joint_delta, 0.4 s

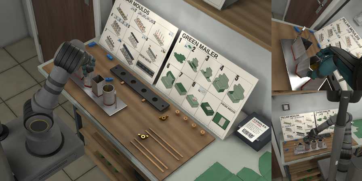R joints 29 29 65 125 -87 24 74, 430 220 103, 0 -2 -100, 89 46 -1, 46, tips 13 9 105, 20 68 106, 6 68 105. Torso joints 578. Base. Camera -308 -939 1349, 47 53 -71, 75 -66 1

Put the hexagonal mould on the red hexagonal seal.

R487507486500475499522485t502511499i499494499m500494499
